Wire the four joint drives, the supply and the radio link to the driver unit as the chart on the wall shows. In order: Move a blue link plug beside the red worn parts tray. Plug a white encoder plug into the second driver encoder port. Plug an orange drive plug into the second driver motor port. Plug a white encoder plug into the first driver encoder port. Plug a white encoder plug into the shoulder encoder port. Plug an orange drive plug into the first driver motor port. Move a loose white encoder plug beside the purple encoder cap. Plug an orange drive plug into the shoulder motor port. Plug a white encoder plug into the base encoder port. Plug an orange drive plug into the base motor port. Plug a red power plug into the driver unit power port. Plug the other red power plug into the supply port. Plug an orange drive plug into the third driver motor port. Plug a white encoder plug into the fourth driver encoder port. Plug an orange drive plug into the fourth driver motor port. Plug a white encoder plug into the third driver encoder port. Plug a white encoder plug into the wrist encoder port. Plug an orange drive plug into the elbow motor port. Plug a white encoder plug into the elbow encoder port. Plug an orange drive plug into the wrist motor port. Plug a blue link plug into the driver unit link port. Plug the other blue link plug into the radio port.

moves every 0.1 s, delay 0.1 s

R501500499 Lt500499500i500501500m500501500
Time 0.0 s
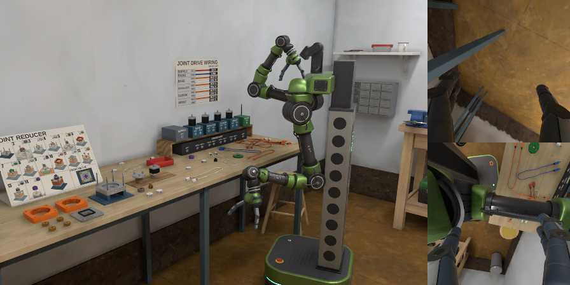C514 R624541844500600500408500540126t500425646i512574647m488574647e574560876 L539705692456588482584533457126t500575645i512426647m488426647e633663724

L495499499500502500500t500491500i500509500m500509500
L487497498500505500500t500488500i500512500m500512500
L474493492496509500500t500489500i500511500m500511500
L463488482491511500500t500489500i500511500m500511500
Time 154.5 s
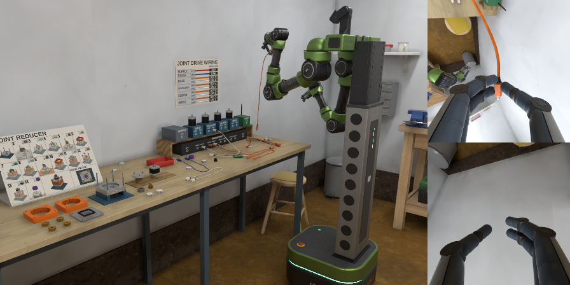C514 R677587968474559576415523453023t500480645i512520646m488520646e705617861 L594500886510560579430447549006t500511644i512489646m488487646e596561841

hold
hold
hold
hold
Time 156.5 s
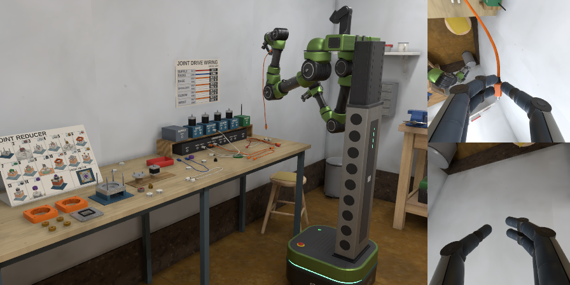C514 R677587968474559576415523453023t500480645i512520646m488520646e705617861 L594500886510560579430447549006t500511644i512489646m488487646e596561841

hold
hold
hold
hold
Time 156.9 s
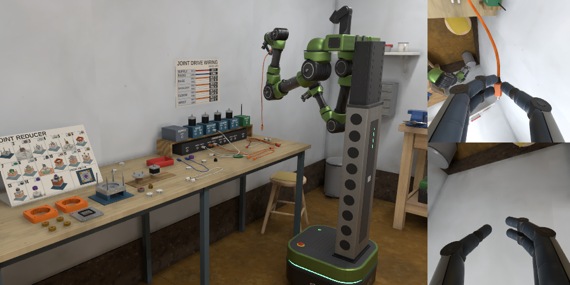C514 R677587968474559576415523453023t500480645i512520646m488520646e705617861 L594500886510560579430447549006t500511644i512489646m488487646e596561841

hold
hold
hold
hold
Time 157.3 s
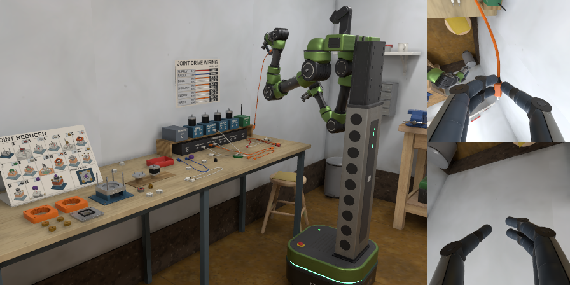C514 R677587968474559576415523453023t500480645i512520646m488520646e705617861 L594500886510560579430447549006t500511644i512489646m488487646e596561841

hold
L495499500500498499500
L488499501500494498500
L479499503499491496500
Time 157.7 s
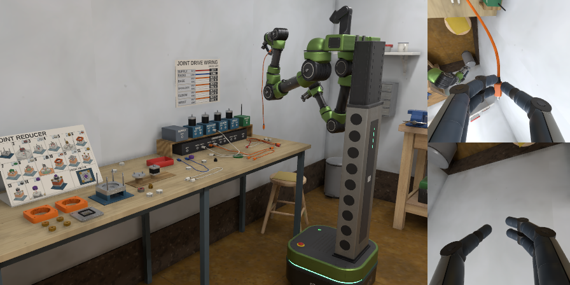C514 R677587968474559576415523453023t500480645i512520646m488520646e705617861 L593500886509560579430447548006t500511644i512489646m488487646e596561841

L472499503498490496500
L467499504497489495500
L466499504497489496500
L467499504498489496500
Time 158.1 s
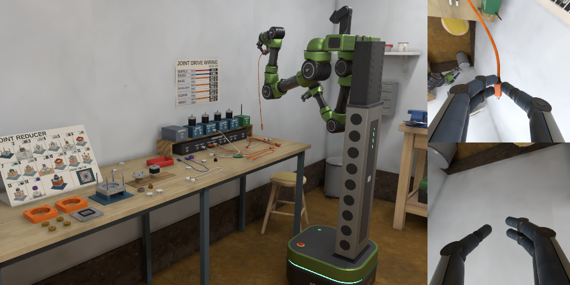C514 R677587968474559576415523453023t500480645i512520646m488520646e705617861 L582500888502562578421453540006t500511644i512489646m488487646e594560840

L470499504498489496500
L471499504498489496500
L470500505498490496500
L468504505497490496500
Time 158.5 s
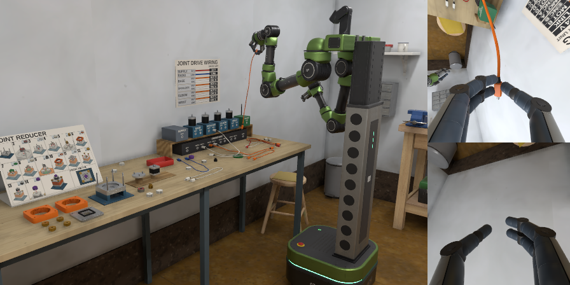C514 R677587968474559576415523453023t500480645i512520646m488520646e705617861 L571500890495565576414459530006t500511644i512489646m488487646e591557839

L466509505495489496500
L465519505494489495500
L466530504493489494500
L473542501492490493500
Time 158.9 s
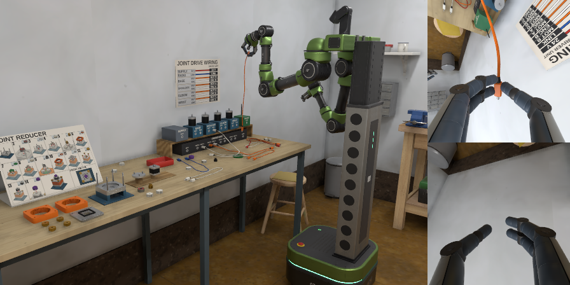C514 R677587968474559576415523453023t500480645i512520646m488520646e705617861 L558505893490570571408466521006t500511644i512489646m488487646e588556838

L482550497492490494500
L491553488493491495500
L498553479495491496500
L501551471496491497500
